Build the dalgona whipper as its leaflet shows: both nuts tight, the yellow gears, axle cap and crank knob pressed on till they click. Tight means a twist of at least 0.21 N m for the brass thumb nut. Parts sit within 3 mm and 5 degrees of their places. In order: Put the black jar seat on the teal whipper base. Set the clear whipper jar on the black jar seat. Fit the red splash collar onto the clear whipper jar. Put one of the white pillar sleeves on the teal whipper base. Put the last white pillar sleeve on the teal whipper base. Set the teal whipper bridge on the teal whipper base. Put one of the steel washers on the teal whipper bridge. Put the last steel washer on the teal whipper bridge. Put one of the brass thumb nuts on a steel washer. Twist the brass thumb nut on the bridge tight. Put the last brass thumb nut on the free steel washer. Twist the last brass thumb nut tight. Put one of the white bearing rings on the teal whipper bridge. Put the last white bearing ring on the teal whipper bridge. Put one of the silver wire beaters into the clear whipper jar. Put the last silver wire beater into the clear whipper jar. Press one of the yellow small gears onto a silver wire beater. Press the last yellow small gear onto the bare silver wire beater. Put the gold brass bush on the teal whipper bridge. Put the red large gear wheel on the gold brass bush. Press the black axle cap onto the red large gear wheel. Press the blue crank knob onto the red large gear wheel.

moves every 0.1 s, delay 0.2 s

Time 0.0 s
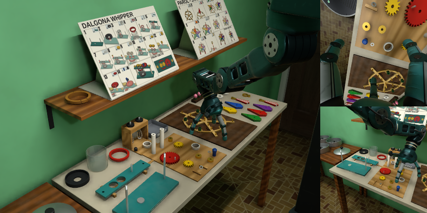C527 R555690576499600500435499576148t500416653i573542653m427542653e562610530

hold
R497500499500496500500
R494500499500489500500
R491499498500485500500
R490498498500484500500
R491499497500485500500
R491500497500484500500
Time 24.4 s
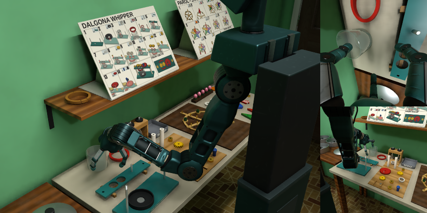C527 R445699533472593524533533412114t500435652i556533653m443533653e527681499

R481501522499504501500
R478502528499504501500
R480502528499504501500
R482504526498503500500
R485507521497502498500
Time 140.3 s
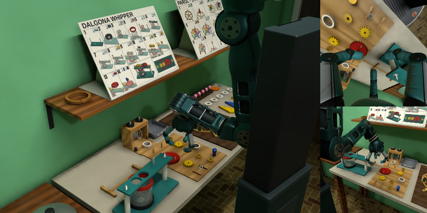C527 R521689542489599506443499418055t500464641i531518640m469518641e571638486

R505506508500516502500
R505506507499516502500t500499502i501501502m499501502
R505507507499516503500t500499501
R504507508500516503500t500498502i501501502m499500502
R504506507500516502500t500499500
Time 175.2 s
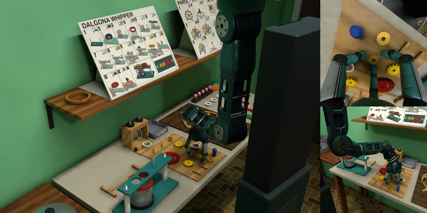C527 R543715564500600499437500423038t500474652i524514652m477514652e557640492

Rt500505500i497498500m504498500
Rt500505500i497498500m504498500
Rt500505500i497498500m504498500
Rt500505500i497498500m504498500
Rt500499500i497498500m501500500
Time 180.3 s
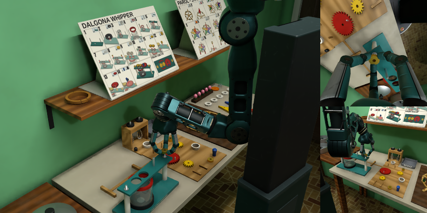C527 R505682525500600500486500401021t500484652i517510651m482510652e565639495

R500503501t499512494i486494493m516488491
R500503501t499512494i486494493m516488490
R500503500t499512494i486494493m516488490
R500503500t499512494i486494493m516488490
R500503500t499512494i486494493m516488490
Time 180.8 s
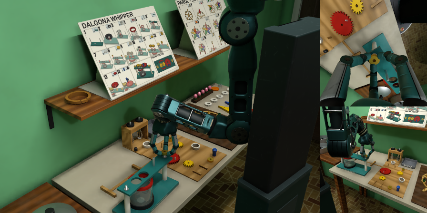C527 R505684525500600500486500401021t500484652i517510651m482510652e565639494

R500503500t499512494i486494493m516488491
R500503500t499512494i486494493m516488491
R500500500t499512495i486494493m516488491
Rt499512495i486494493m516488491
Rt499512495i486494494m516488491
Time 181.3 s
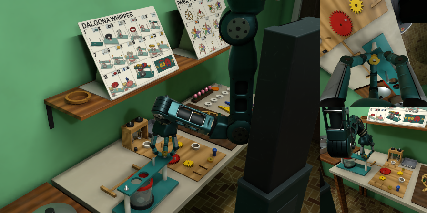C527 R505685525500600500486500401021t500484652i517510651m483510652e566639494

Rt499512494i486494493m516488491
Rt499512494i486494493m516488491
Rt499512494i486494493m516488491
Rm516491492
Rt500510495i489494494m514492493
Rt500509496i490494495m512493494
Rt500508497i491495496m512493495
Rt500507497i492495496m511494495
hold
Ri493496497m510494496
Rt500507497
hold
hold
Rm510495496
Rt500506497
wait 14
R500500500t500504498i495497498m507496497
Rt500501499i499499499m502499499
Rt500499500i501500500m499500500
Rt500499500i501501500m499501500
Rt500498500i502501500m498501500
Rt500498500i502501500m498501500
Rt500497500i502501500m498501500
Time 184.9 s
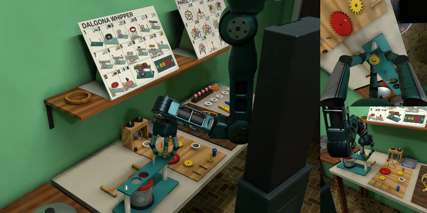C527 R505685525500600500486500401028t500480652i520511652m479512653e566639494

Rt500496500
hold
hold
hold
Rm501500499
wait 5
R500500500500498500500
R500500500500489500500
R500500500500481500500
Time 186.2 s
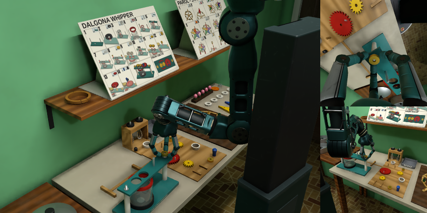C527 R505685525500600500487500401031t500476652i521512652m479512652e566639494

R500500500500478500500
R500500500500477500500
R500500500500477500500
R501500500500479501500
R500500501500487501500
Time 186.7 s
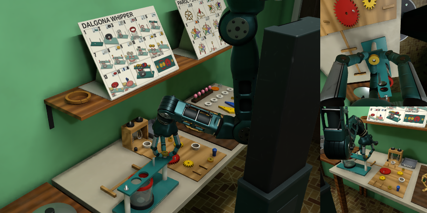C527 R505685525501600500527499404031t500476652i521512652m479512652e572638493

hold
R500500500
hold
hold
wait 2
Rt500503500i498499500m502499500
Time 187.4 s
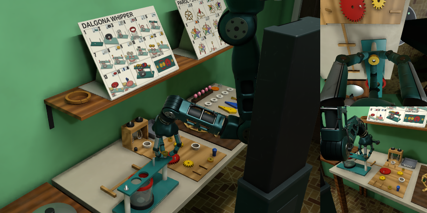C527 R505685525500600500538500407031t500476652i521512652m479512652e574638491

Rt500504500i497498500m503498500
Rt500504500
Rt500504500i497498500m499501500
Rt500504500i497498500
Rt500499500i496498500
Rt500502499i497498499m505497499
Rt500506497i493496496m509495497
Rt500505498i496497497m507496498
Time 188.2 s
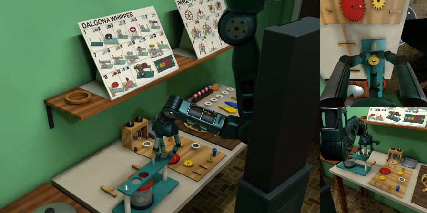C527 R505685525501600500537500407025t500481652i517510652m480512652e574637491

hold
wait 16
R500499500500502500500
R500499500500507500500
R500500500500513500500
R500500500500515500500
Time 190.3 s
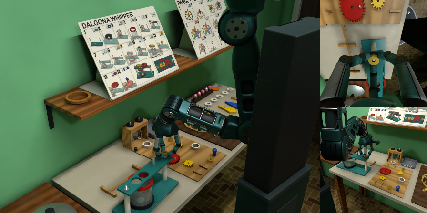C527 R505685525500600500533500406024t500482652i517510652m480511652e574638492

R500500500500515500500
R500500500500515500500
R500500500500516500500
R500500500500516499500
R500500501500515499500
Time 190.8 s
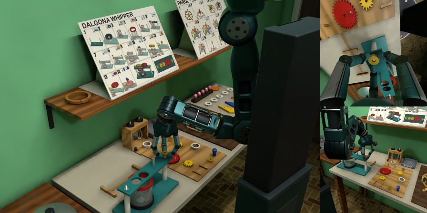C527 R505685524500600500505500400024t500482652i517510652m481511652e570639494

R500500500500514500500
R500499500500508500500
hold
hold
R500500500t500502499i497498499m504498499
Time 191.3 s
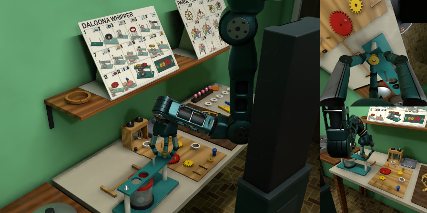C527 R505685524500600500486500401024t500482652i517510652m481511652e566639494

Rt500501500i499499500m501499500
Rt500499500i501500500m499500500
Rt500499500i501501500m499501500
Rt500498500i502501500m498501500
Rt500498500i502501500
Rt500497500
Rt500497500m500500499
Rm501500500
Ri501501500
Rt500499500
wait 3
